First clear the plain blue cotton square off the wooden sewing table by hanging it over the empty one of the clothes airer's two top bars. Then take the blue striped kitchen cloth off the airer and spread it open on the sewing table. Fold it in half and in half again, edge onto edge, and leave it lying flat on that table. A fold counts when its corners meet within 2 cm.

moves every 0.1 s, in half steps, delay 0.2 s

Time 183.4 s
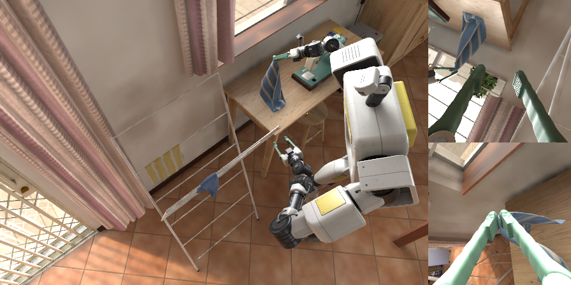C559 R580833602421554530561560552002e703820549 L578852471479541589408523467050e558803335

L513468577503524525500e474474571
L513470570504522524500e478474564
L510478551503518518500e485478547
L507486535500512512500
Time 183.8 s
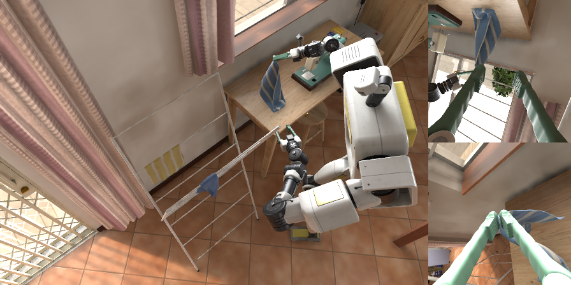C559 R580833602421554530561560552002e703820549 L580846487487535593401505485050e552798350

L504492517501506506500
hold
L499500497500500500500
L498500499
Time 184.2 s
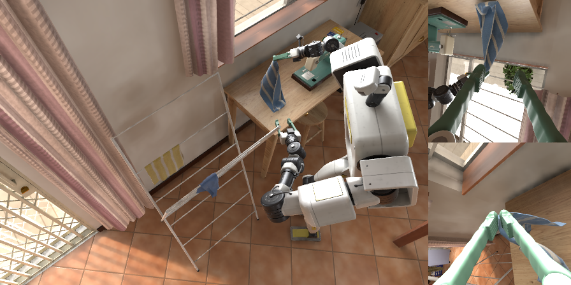C559 R580833602421554530561560552002e703820549 L582844492491534593400500490050e551796355

hold
hold
hold
hold
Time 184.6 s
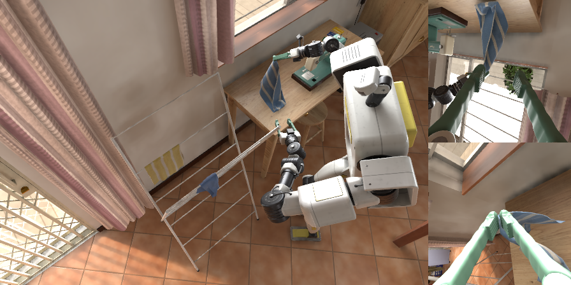C559 R580833602421554530561560552002e703820549 L581844492491534593400500490050e551796354

R496484491503494502500
R492464479505484503500
R488444466507476504500
R483430459507470507500
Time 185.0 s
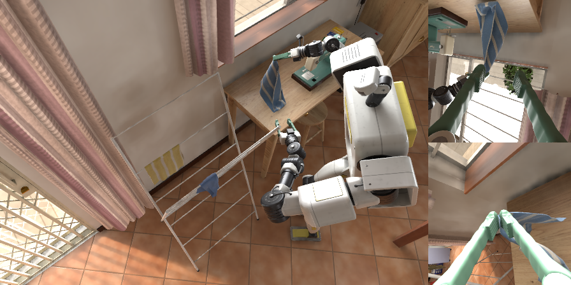C559 R579830600419552527557559557002e704818550 L581844492491534593400500490050e551796354

R484424454509466508500
R484422454511464509500
R484422454511462509500
R483420452509462508500
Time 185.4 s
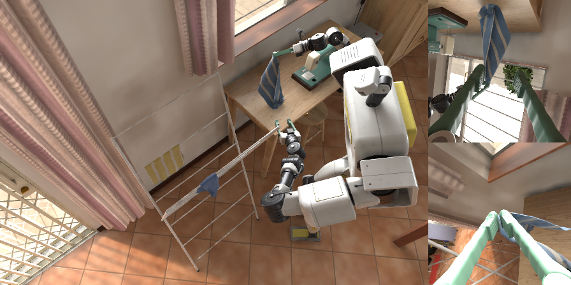C559 R576816592413547513541558570002e705813556 L581844492491534593400500490050e551796354

R483422452510464506500
R484422450510464506500
R486422447507462507500
R487422442506462506500
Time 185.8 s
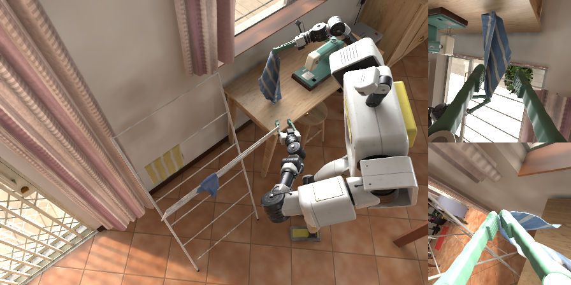C559 R572797580410542490514552584002e702802568 L581844492491534593400500490050e551796354

R488424436502462504500
R491426431502462501500
R494430427498462499500
R493432425497462498500
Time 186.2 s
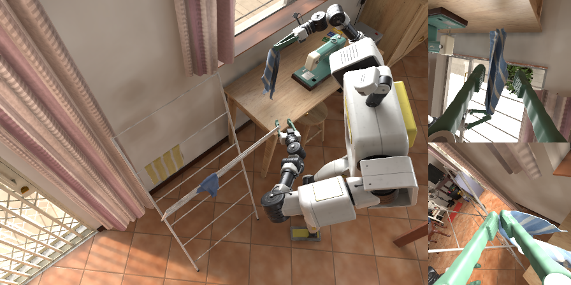C559 R570780566415540466489550586002e694792579 L581844492491534593400500490050e551796354

R495436421496464495500
R497438418494464494500
R498440416493464493500
R500442417491462492500
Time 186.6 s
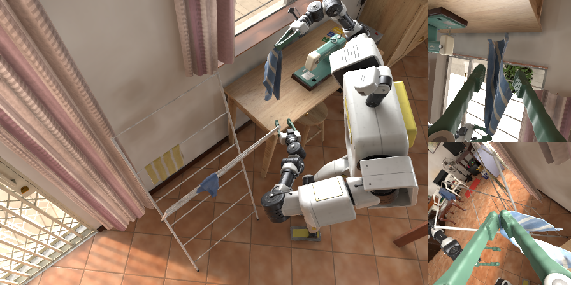C559 R569766549429542444469553579002e682780589 L581844492491534593400500490050e551796354

R500444417492464490500
R500444417491464492500
R501444420493466493500
R501448427493470493500
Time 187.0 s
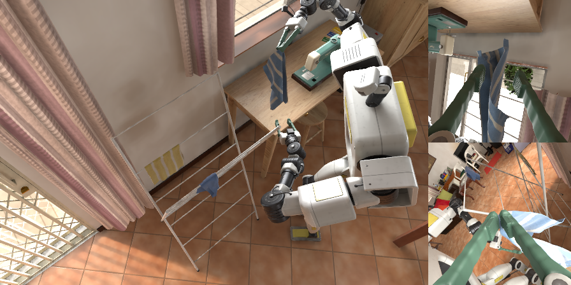C559 R569753530450543425453560565002e670765595 L581844492491534593400500490050e551796354

R502460444493476496500
R502474463495484497500
R501488484
R500496496497498501500
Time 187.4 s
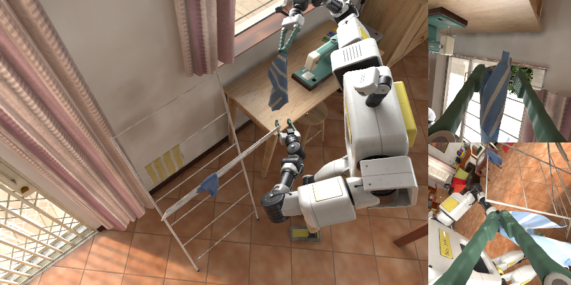C559 R569744518466542415445564553002e661753597 L581844492491534593400500490050e551796354

R502500501
hold
hold
hold
